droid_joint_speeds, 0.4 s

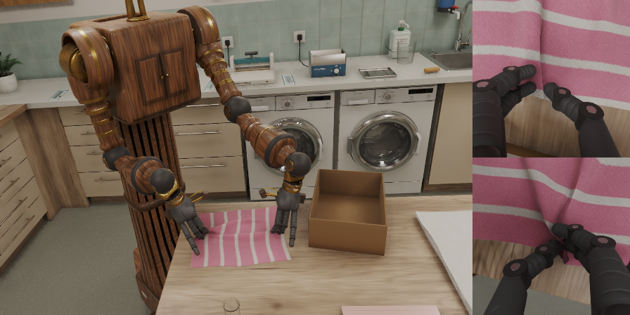R joints -4 -5 106 15 -93 27, 450 -134 22, 15 33 -93, 90 -44 -1, 0, tips 0 4 144, 23 10 147, 0 21 150, -23 102 130. L joints 44 -11 37 6 -91 -32, 619 71 19, -19 -20 -96, -77 64 2, 9, tips 0 0 144, 23 -27 147, 0 -27 146, -23 -103 128. Torso joints 905. Camera 1355 -665 827, -69 55 -47, 65 75 -9

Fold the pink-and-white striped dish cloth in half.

[0.00, 0.00, 0.00, 0.00, 0.00, 0.00, 1.00, 0.000, 0.000, 0.000, 0.000, 0.000, 0.000, 0.000, 0.000, 0.000, 0.000, 0.000, 0.000, 0.00, 0.00, 0.00, 0.00, 0.00, 0.00, 1.00, 0.000, 0.000, 0.000, 0.000, 0.038, 0.001, 0.000, 0.032, 0.006, 0.000, 0.000, 0.000, 0.000]
